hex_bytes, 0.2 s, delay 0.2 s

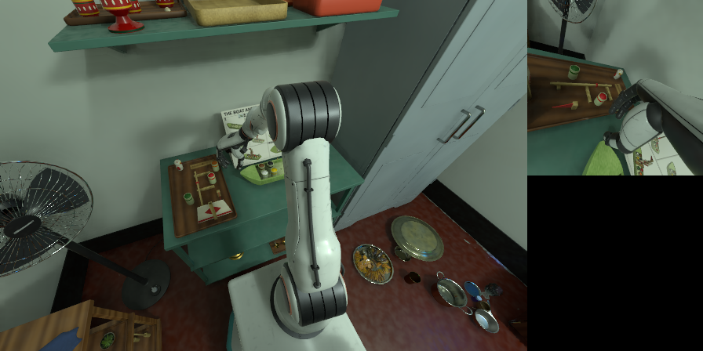R -147 663 633, 1 100 -1, -94 1 35, 42, tips 21 35 177, 34 98 178, 9 98 178, -14 57 94, -30 56 84. Base. Camera 788, 0 76 65, 100 0 0

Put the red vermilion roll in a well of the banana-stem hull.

8D79AC81380080286DB11800800800800800800800800800800800800800800800800800800
